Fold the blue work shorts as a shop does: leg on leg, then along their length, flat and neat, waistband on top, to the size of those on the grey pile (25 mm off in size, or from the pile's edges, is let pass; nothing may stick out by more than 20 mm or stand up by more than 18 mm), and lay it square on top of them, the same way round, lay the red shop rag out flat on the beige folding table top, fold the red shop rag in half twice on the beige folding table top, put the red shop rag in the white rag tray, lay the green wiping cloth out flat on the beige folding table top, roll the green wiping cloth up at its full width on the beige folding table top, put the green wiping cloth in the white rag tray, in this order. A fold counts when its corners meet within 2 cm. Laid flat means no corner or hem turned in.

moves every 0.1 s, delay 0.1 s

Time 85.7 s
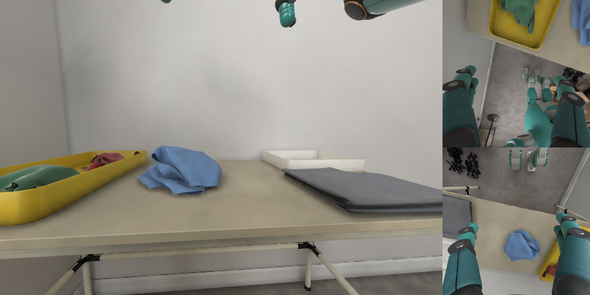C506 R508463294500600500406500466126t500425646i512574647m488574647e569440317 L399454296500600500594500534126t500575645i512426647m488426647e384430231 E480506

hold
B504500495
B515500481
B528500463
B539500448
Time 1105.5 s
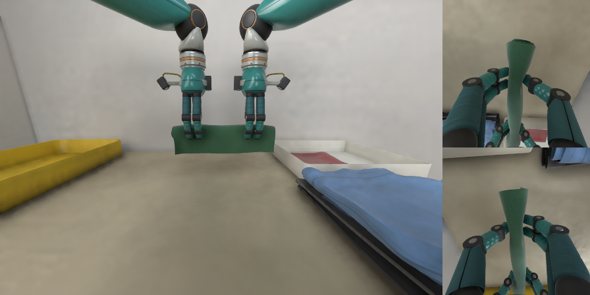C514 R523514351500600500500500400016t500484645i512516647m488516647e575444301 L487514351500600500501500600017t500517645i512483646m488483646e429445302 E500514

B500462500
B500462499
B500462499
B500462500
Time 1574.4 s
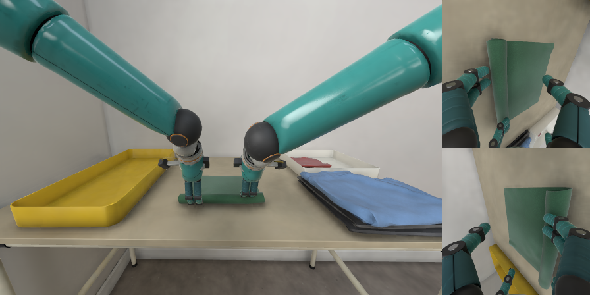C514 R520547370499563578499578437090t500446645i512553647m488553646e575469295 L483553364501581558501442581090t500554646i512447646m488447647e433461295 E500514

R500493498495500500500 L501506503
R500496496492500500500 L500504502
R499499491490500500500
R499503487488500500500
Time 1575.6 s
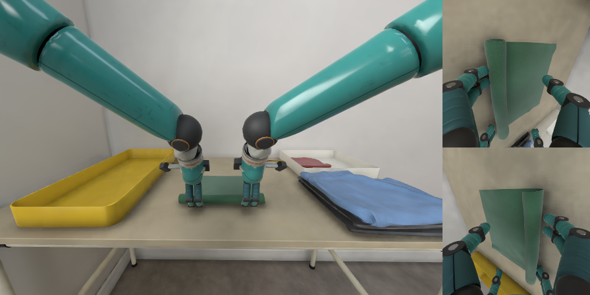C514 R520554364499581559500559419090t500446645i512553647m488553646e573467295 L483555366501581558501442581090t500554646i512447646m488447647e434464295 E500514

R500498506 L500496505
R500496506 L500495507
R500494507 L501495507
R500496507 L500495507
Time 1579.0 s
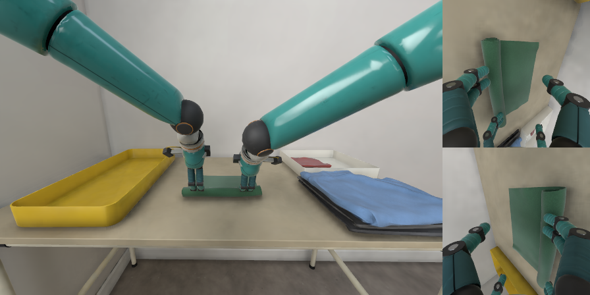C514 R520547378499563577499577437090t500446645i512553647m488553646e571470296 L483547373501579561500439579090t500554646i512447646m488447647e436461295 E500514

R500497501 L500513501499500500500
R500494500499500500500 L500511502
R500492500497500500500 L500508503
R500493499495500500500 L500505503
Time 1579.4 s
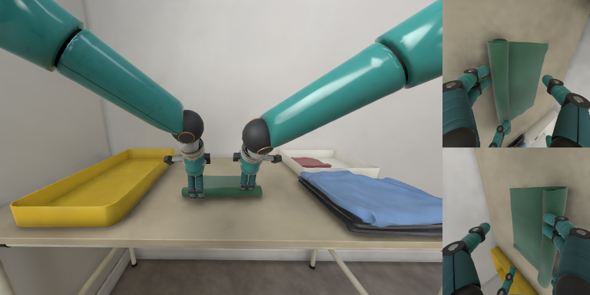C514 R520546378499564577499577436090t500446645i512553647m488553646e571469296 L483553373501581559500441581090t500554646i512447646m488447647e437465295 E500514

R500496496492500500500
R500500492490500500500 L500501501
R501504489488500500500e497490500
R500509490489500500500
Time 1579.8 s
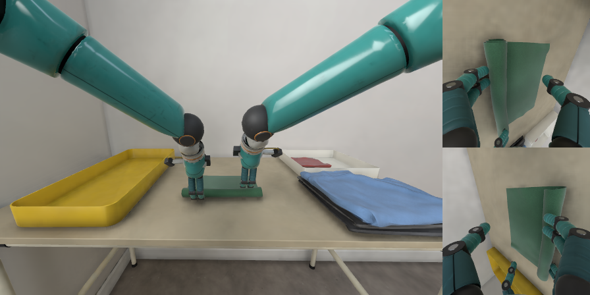C514 R520545376499572570500570428090t500446645i512553647m488553646e571465296 L483555374501581559500441581090t500554646i512447646m488447647e438467295 E500514

R499513494492500500500
R499516497494500500500
R500514500
R500512502499500500500
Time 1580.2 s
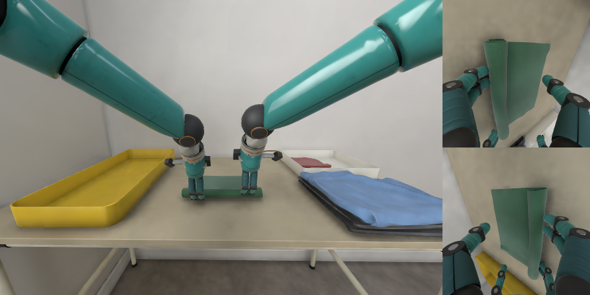C514 R520550373499580559500559420090t500446645i512553647m488553646e569466296 L483555374501581559500441581090t500554646i512447646m488447647e438467295 E500514

R500510503
R500506504 L499499501
R500501505 L499498503
R500497506 L500496505
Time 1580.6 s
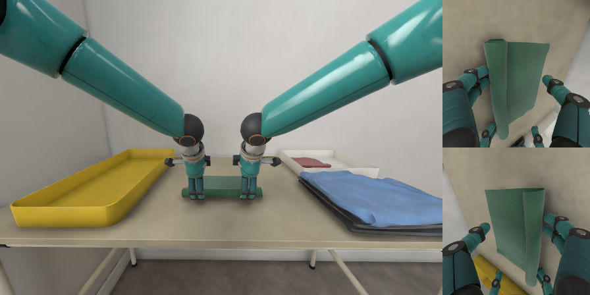C514 R520554374499581559500559419090t500446645i512553647m488553646e567470296 L483555374501581559500441581090t500554646i512447646m488447647e438467295 E500514

R500495506 L501494506
R500494506 L501494507
R500495506 L500495507
R500496506 L500497507
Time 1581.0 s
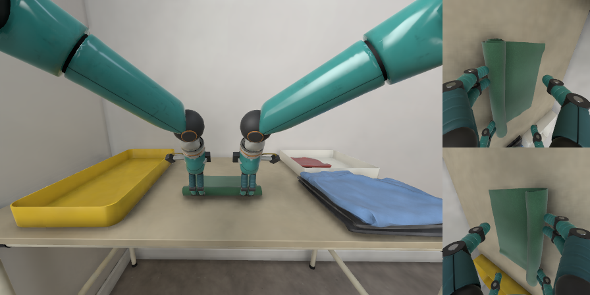C514 R520553377499581559500559419090t500446645i512553647m488553646e566470296 L483552377501581559500441581090t500554646i512447646m488447647e439467295 E500514

R500496506 L501497508
R499496506502500500500 L501497507501500500500
R500496506503500500500 L501496507503500500500
R500496506504500500500 L500496507504500500500
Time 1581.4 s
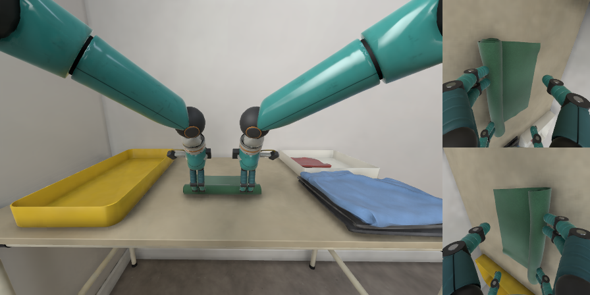C514 R520551380499580560499560420090t500446645i512553647m488553646e565470296 L483551380501581559500441581090t500554646i512447646m488447647e441468295 E500514

R500496506504500500500 L500496508504500500500
R500497506505500500500 L500497508505500500500
R500498506507500500500 L500498507507500500500
R500499505507500500500 L500498507507500500500
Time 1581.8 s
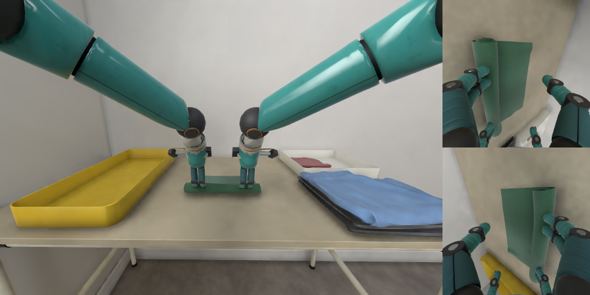C514 R520549383499576565499565424090t500446645i512553647m488553646e565470296 L483549384501577564500436577090t500554646i512447646m488447647e441468295 E500514

R501498505507500500500 L500498507507500500500
R501498505507500500500 L500498507508500500500e503500500
R501499505508500500500e499502500 L501498506508500500500
R500500504507500500500 L501498506507500500500
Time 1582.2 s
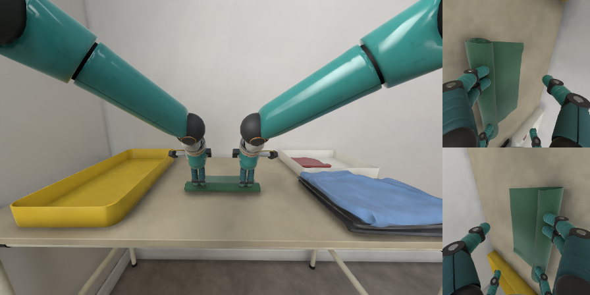C514 R520548385499569572499572431090t500446645i512553647m488553646e566471296 L483548387501569572501428569090t500554646i512447646m488447647e442469295 E500514

R499499504505500500500 L500500504505500500500
hold
hold
hold
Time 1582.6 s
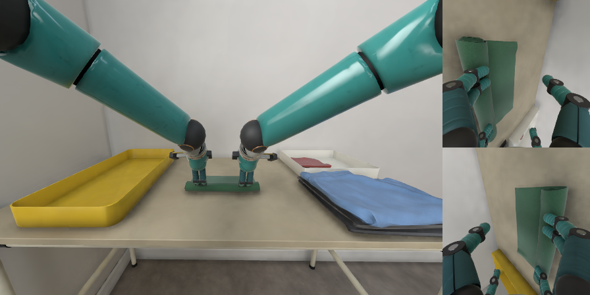C514 R520548387499563577499577437090t500446645i512553647m488553646e565472296 L483548389501564577501423564090t500554646i512447646m488447647e443470295 E500514

R500500500
hold
R500500499 L499500500
R500500498 L499500499 B502500500
R500500498 L500500497 B503500500
R500501498 L500500497 B504500500
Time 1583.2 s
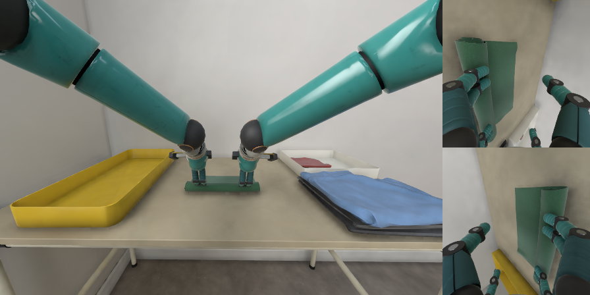C514 R520548386499563578499578437090t500446645i512553647m488553646e565472296 L483548389501563577501423563090t500554646i512447646m488447647e442470296 E500514

R500501496 L500500496 B504500500
R499500494 L500499495 B505500500
R499499493 L500500493 B506500500
R500500493 L500500493 B508500500
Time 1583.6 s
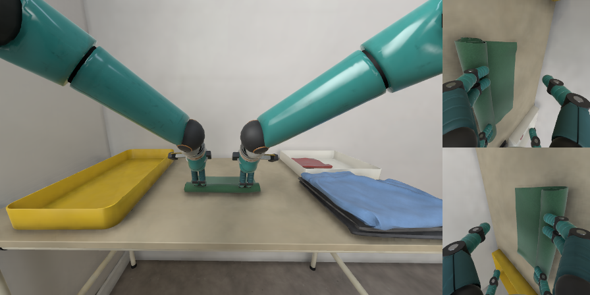C514 R521552380500563578499578437090t500446645i512553647m488553646e566475291 L484552382501563577501423563090t500554646i512447646m488447647e441473291 E500514

R500501492 L500500492 B509500500
R500501491 L500500491 B509500500
R500500490 L500500490 B510500500
R499499489 L499500489 B511500499
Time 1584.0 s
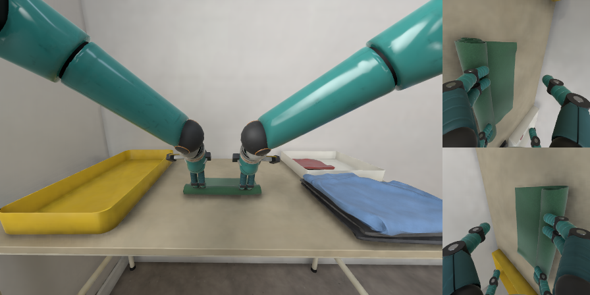C515 R519554376500563577499577437090t500446645i512553647m488553646e567477290 L483554379502563577501423563090t500554646i512447646m488447647e437474292 E500514

R499500489 L499501489 B511500499
R500501489 L500502488 B512499500
R499500487 L499500487 B513499500
R499500487 L499499487 B514500500
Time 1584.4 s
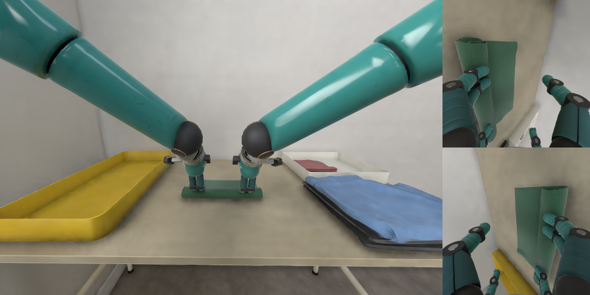C514 R516556370500563578499578437090t500446645i512553647m488553646e567477289 L479556372501563577501423563090t500554646i512447646m488447647e431474290 E500514

R500501487 L500501486 B514500500
R499500486 L499501485 B514500500
R499500484 L499500485 B515500500
R499499484 L500499485 B516500499
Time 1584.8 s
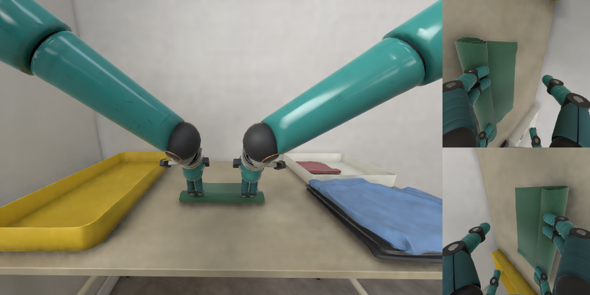C514 R519552367500563577499577437090t500446645i512553647m488553646e573472292 L482552369501563577501423563090t500554646i512447646m488447647e432469293 E500514

R500500485 L500501484 B516500499
R500501485 L499501484 B516500500
R499501483 L499500484500499500500e497495500 B516500500
R499500483e502495500 L499499484 B517500500
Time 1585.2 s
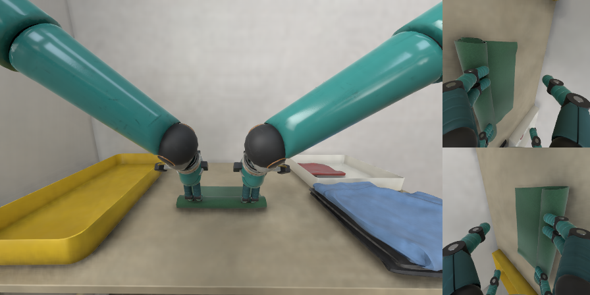C514 R518552359499563578499577437090t500446645i512553647m488553646e574471291 L481552361501563577501423563090t500554646i512447646m488447647e428467291 E500514

R500500484 L499500483 B517500500
R499499485 L499500484 B517499500
R499501483 L500501483 B517499499
R500500483 L500500483 B517500499
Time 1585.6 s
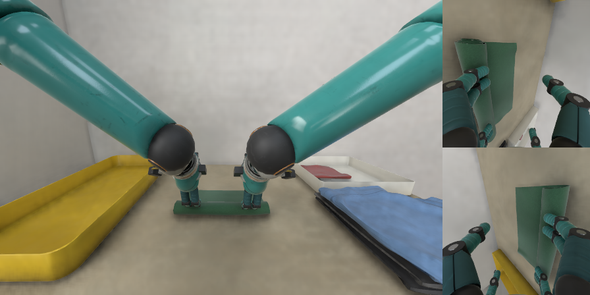C516 R518553351499563578499577437090t500446645i512553647m488553646e576471290 L481553353501563577500423563090t500554646i512447646m488447647e428467290 E500514

R500500483500499500500 L500500484 B517500500
R499501483 L499501484 B516500500
R499501484 L499501484 B516500500
R499500484 L499500483 B516500500
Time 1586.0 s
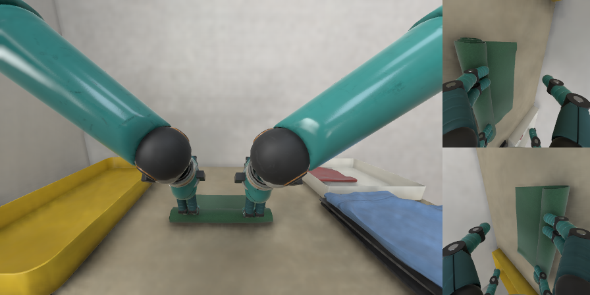C515 R518554343499563578500578437090t500446645i512553647m488553646e578472290 L482554346501563577500423563090t500554646i512447646m488447647e426467290 E500514

R499500485 L499500484 B516500500
R500500486 L500500485 B515500499
R500500486 L500500486 B515500499
R500500486 L500500486 B514500500
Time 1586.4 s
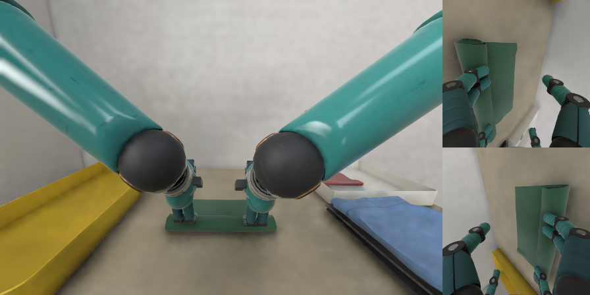C514 R516552337498563577500577437090t500446645i512553647m488553646e576470290 L479552339500563577500423563090t500554646i512447646m488447647e423465290 E500514

R499500486 L499501486 B514499500
R499500487 L499500487e502498500 B513499500
R500500488 L500499488 B512500500
R500500488 L500499488 B512500500
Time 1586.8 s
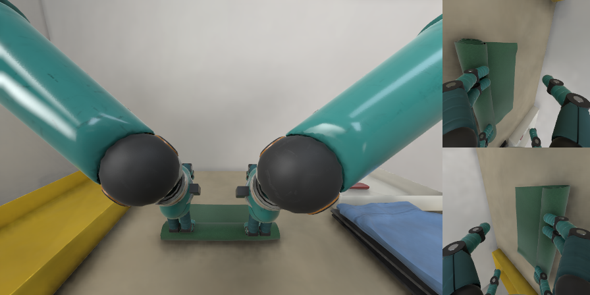C514 R519552329499563578499578437090t500446645i512553647m488553646e580471289 L482552332501564577500423564090t500554646i512447646m488447647e426465289 E500514

R499500489 L499501488 B511500500
R499501490 L500501491 B510500500
R500500491 L500501491 B509500500
R500500491 L500500491 B509500500
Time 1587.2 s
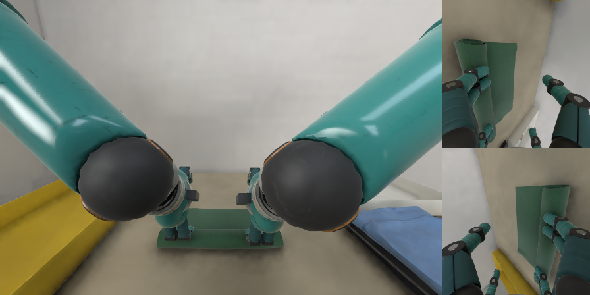C515 R519551325499563578499578437090t500446645i512553647m488553646e579471289 L482551327501563577500423563090t500554646i512447646m488447647e426464289 E500514

R499500492 L500500492 B508500499
R499500494 L500500493 B507500499
R500500495 L500500495 B505500500
R500500495 L500499496 B504500500
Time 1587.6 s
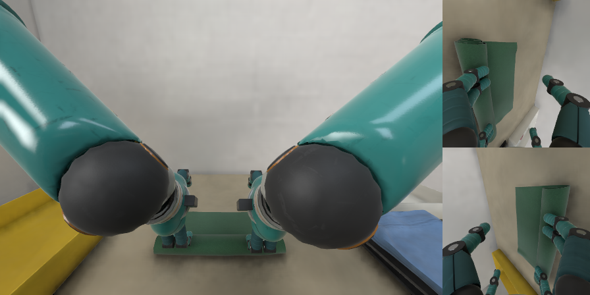C514 R517549318500563578499578437090t500446645i512553647m488553646e577469284 L481549320502564577501423563090t500554646i512447646m488447647e424462287 E500514

R500500496e497498501 L500500496 B504500500
R500500497 L500500497
B502500500
L500499499
